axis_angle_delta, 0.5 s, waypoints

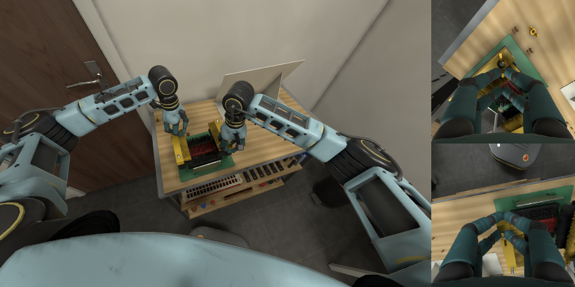R 439 21 158, 1 1 -100, -35 94 0, 0, tips 19 -6 130, 19 7 130, -19 8 131, -19 -9 131. L 475 240 157, 1 0 -100, 98 -20 1, 1, tips 19 8 131, 19 -10 131, -19 -9 130, -19 5 130. Base. Head 11 54. Camera 125 15 610, 57 11 -81, 20 -98 0

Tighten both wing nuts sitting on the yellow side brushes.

right position: 0.0 0.0 0.1; rotation: 0.43 -0.82 -0.37 0.1; gripper: 1.3; thumb: 0.0 -0.8 0.1; index: 0.0 0.7 0.1; middle: 0.0 0.6 0.0; ring: 0.0 -0.6 0.0
left position: 0.0 0.0 0.0; rotation: -0.79 0.11 0.60 0.1; gripper: 1.3; thumb: 0.0 0.8 0.0; index: 0.0 -0.5 0.0; middle: 0.0 -0.5 0.1; ring: 0.0 0.8 0.1
base: 0.0 0.0 0.0
head: -0.2 0.0
